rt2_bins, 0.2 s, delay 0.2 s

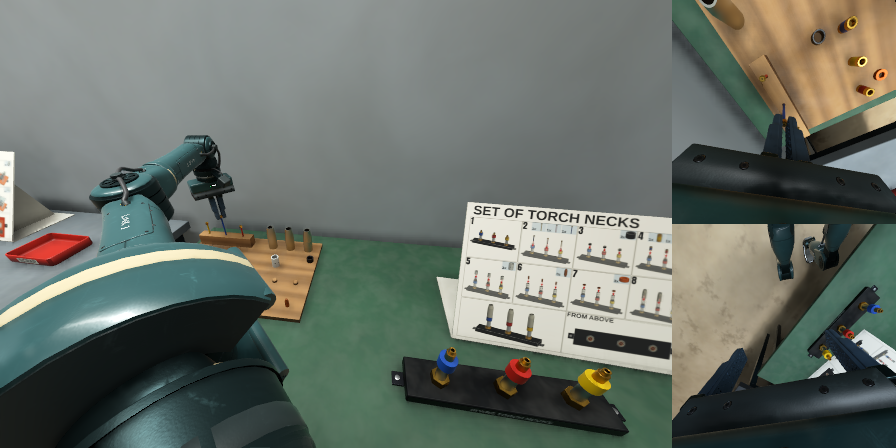R 300 -185 341, 0 0 -100, 0 100 0, 110. L 216 793 126, 0 1 -100, -100 1 0, 7. Base. Head 50 32. Camera 87 69 488, 55 65 -53, 77 -64 0

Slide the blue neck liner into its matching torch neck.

0 128 128 128 128 128 128 0 128 128 130 128 128 128 255 128 128 128 128 128
